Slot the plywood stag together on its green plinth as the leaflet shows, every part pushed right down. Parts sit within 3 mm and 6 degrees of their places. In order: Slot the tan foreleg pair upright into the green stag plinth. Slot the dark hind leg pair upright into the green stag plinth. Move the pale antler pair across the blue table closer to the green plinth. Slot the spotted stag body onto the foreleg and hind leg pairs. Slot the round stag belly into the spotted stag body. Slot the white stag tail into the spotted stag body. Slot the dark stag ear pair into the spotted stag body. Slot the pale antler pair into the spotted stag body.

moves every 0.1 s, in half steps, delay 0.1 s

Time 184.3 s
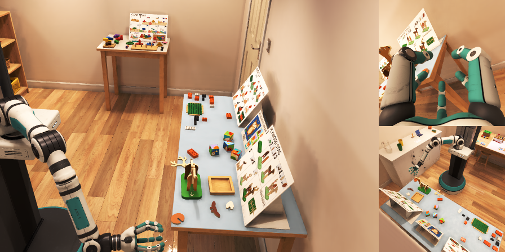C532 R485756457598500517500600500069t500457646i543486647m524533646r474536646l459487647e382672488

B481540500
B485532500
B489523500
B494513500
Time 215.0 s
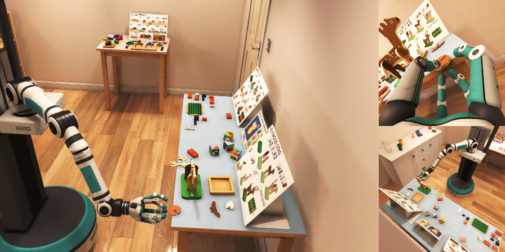C532 R489761496600500497500600501026t500482646i548484646m513518646r487519647l452484646e377682539

R508498500
R501498501
hold
hold
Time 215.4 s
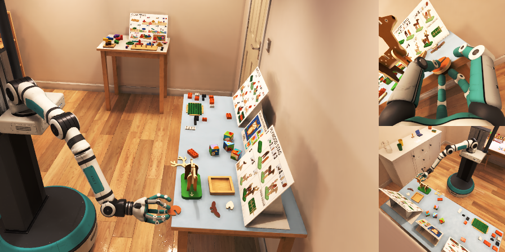C532 R492762496600500497500600500026t500482646i548484646m513518646r487519647l452484646e377684540

hold
Rt500509500m496495500r504494500
Rt500510500
Rt500510499m496494500r504494500
Rm496494500r504494500
Rt500504498m496494499r504494499
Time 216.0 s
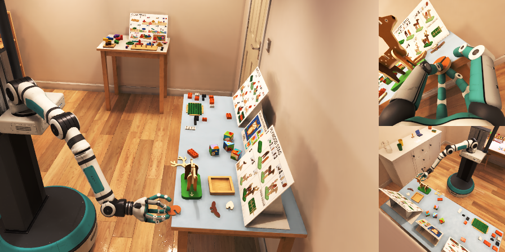C532 R492762496600500497500600500012t500491647i548484646m510514647r490514647l452484646e377684540

Rt500505497m496494499r504495499
Rt500508496m496494499r504494499
Rt500510494
Rt500511494m497494499r503494499
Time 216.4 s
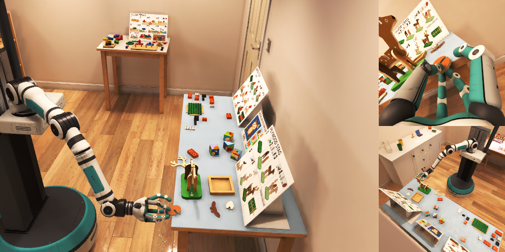C532 R492762496600500497500600500008t500492647i548484646m508512649r492512649l452484646e377684540

Rt500511494m496491497r504491497
hold
hold
R496474501
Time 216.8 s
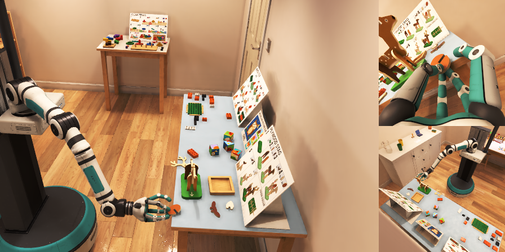C532 R492762496600500497500600500007t500493646i548484646m507512650r493512650l452484646e377684540

R494448503501500499500
R495430515511496503500
R497428534525490509500
R499430551538486513500
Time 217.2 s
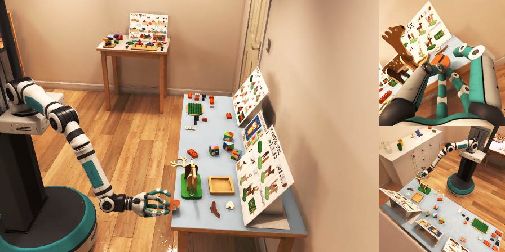C532 R491753497600501498499600504007t500493646i548484646m507512650r493512651l452484646e378673540

R500438564548484518500
R497444572549486522500
R492448572549488525500
R489452572549490525500
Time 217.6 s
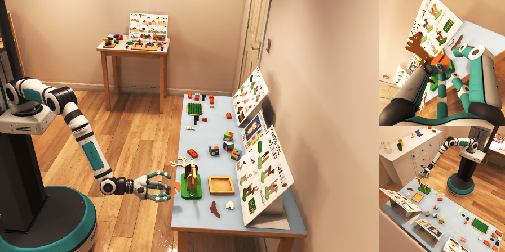C532 R491740510599513510485592535007t500493646i548484646m507512650r493512651l452484646e378652543

R487454570549492528500
R489456566548494529500
R490458562546496531500
R496464554545500532500
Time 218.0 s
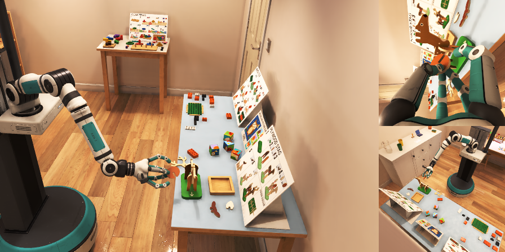C532 R488729528593528524463565567007t500493646i548484646m507512650r493512651l452484646e374632551

R505466545543504533500
R519468534542506532500
R531468520539510532500
R547470508536516529500
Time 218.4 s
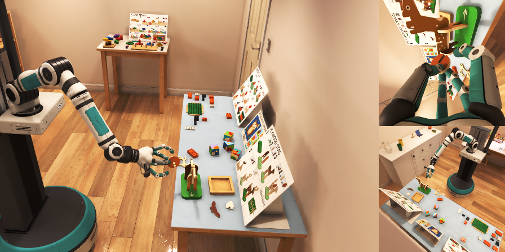C532 R490723537586541532455530584007t500493646i548484646m507512650r493512651l452484646e374626556

R558472500533520526500
R559476495528522523500
R557480493524524519500
R547488491521522513500
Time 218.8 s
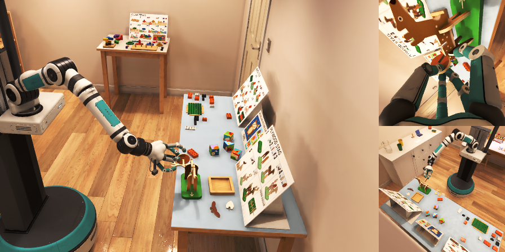C532 R501718537582549531463504593007t500493646i548484646m507512650r493512651l452484646e377629558

R538500494517518509500
R524510496508512506500
R510516499503506503500
R500510500
